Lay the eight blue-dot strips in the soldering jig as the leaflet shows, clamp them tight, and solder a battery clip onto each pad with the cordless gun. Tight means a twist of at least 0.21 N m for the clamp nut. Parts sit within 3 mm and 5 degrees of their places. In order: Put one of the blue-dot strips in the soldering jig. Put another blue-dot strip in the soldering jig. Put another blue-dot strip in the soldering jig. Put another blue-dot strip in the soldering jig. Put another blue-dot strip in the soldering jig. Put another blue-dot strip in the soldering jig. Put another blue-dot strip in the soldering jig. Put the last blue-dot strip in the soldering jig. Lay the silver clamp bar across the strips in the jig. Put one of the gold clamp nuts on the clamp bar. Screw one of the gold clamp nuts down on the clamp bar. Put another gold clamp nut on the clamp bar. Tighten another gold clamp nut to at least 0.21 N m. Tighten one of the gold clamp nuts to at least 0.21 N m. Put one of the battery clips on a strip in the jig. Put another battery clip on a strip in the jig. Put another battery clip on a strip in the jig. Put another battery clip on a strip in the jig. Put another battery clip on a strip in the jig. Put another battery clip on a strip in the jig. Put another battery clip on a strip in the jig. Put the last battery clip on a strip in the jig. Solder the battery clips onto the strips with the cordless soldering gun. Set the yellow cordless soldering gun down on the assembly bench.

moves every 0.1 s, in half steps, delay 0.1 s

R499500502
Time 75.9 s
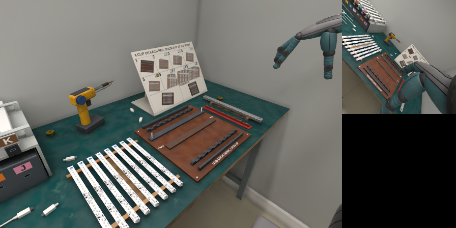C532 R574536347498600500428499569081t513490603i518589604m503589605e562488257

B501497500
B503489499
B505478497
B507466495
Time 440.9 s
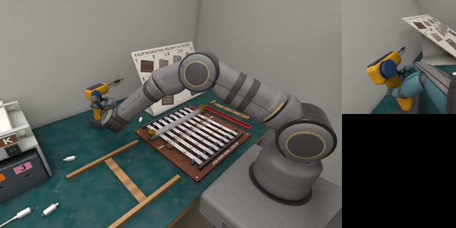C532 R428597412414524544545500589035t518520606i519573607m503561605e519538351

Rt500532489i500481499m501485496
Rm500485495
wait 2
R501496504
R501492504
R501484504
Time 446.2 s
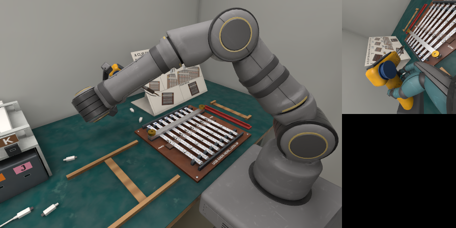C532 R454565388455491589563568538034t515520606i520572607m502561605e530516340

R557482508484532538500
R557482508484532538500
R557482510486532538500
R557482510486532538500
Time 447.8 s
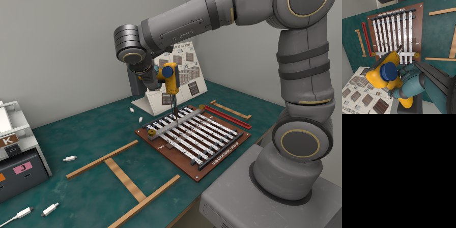C532 R491556393520514597500599486034t513520606i521572607m502562605e557500335

R531500507491522526500
R525508505493516519500
R520516504494512514500
R513520502
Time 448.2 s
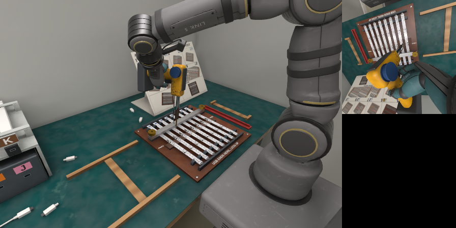C532 R496556394528522593486597482034t513520606i521572607m502562606e560499333

R509522502
R502516501
R501508502501500502500
hold
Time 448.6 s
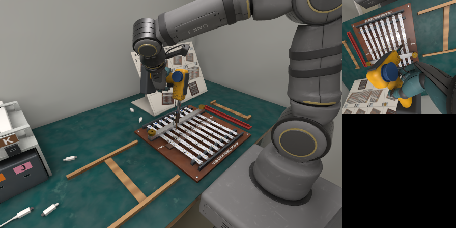C532 R497560394530524593483597481034t513520606i521572607m502562606e560499333

hold
hold
R501504502501500504500
R499510504
R498518507500502508500
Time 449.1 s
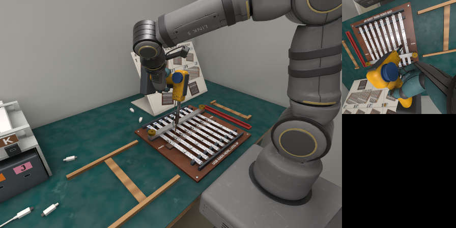C532 R497560394529524593482597481034t513520606i521572607m502562606e560499333

R495524510501502510500
R493526511499502511500
R495526510501502510500
R494522508500500508500
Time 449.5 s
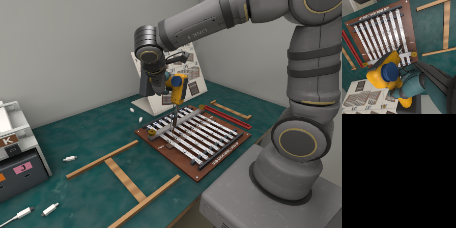C532 R496564396529525592478596481034t513520606i521572607m502562606e559500334

R497516505500500508500
R497510503
hold
R501500502
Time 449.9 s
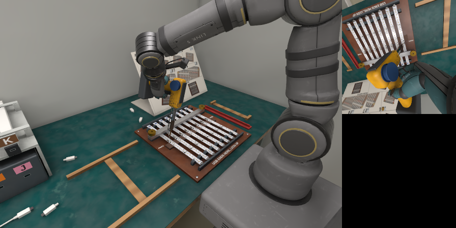C532 R496567396529526592475595481034t513520606i521572607m502562606e559500335

hold
hold
R502500501
R501504502
R501506502
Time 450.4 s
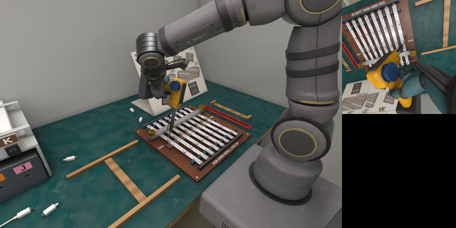C532 R496567397528526592474595481034t513520606i521572607m502562606e559500335

R501508502
hold
hold
R502492499
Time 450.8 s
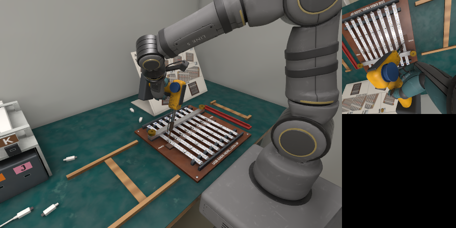C532 R496568397529526592474595481034t513520606i521572607m502562606e559500335

R502486499
R499482498
R496484495
R493492492
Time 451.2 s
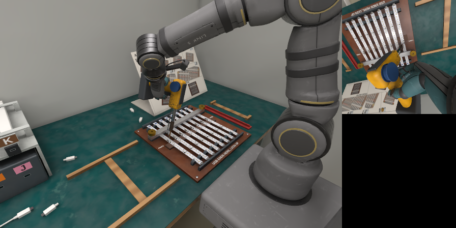C532 R496567396528526592475595481034t513520606i521572607m502562606e559500335

R490498488
R491506490
R494510493
R498510499
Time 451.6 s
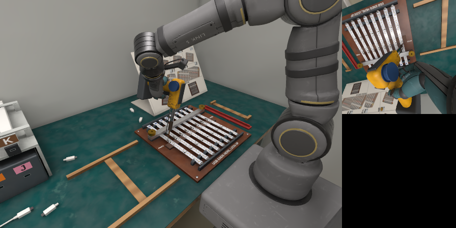C532 R494567395529526592474595481034t513520606i521572607m502562606e558500335

hold
R503502503
hold
hold
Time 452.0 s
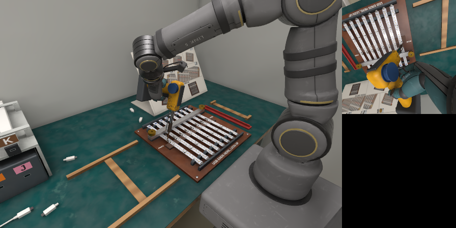C532 R494568395528526592475595481034t513520606i521572607m502562606e558500335

hold
R500494500
R498490499
R500486500
